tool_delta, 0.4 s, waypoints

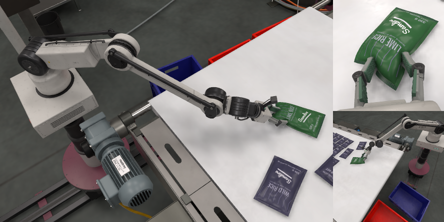R 361 1147 768, 78 60 18, 22 0 -98, 59. Camera 2063, -10 80 59, 99 12 0

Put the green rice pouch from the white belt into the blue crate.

R498500502499499499486
